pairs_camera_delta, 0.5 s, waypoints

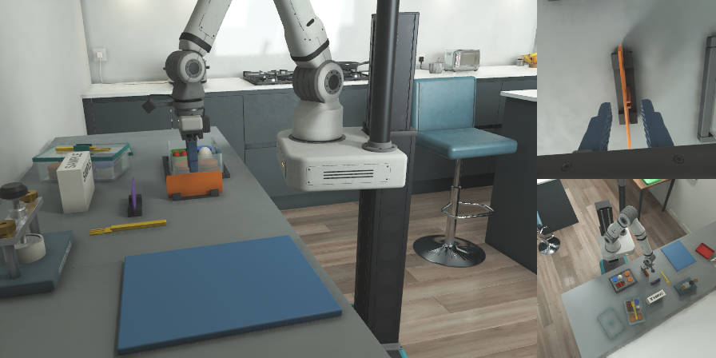R -178 -34 1067, 2 95 32, -25 -30 92, 32. Base. Camera 383, -2 -95 -32

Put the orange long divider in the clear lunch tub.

position x=+1 y=+23 z=+9 rotation rx=-0.5 ry=+0.0 rz=+0.1 grip=-6 | base forward=+0 left=+0 turn_left=+0.0
